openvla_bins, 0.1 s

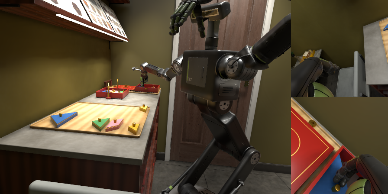R -33 -111 1825, -4 98 22, -1 -22 98, 21, tips 15 29 125, 24 64 125, 6 64 125, -10 40 63, -22 39 58. L 139 -210 603, -4 98 22, 93 -4 38, 96, tips 15 12 123, 21 -106 124, 4 -106 125, -13 -107 122, -28 -104 102. Base. Camera 1196, 4 -98 -22

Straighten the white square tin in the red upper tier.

128 127 128 128 128 128 57 128 127 128 128 128 128 128 129 128 128 128 129 128 128 128 128 128 128 128 128 128 255 128 128 128 128 128 128 128 128 128 128 128 128 128 128 128 128 128 128
